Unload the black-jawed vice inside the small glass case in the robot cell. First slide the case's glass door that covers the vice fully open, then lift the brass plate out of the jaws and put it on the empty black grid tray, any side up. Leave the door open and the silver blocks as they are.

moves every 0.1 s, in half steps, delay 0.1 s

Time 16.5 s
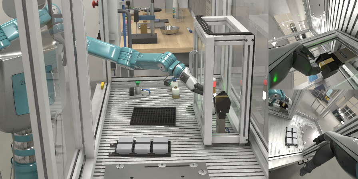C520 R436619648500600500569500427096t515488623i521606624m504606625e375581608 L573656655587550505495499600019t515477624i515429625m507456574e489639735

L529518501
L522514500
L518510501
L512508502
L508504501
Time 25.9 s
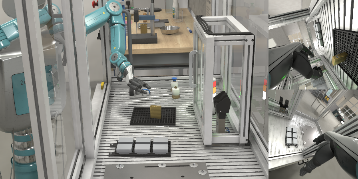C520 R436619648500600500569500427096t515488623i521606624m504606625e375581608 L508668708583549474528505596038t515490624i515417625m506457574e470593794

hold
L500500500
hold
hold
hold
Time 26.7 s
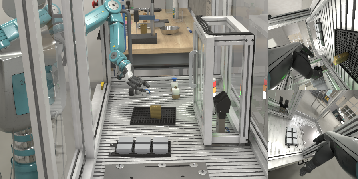C520 R436619648500600500569500427096t515488623i521606624m504606625e375581608 L508667708583549474528505596038t515490624i515417625m506457574e469590794

done
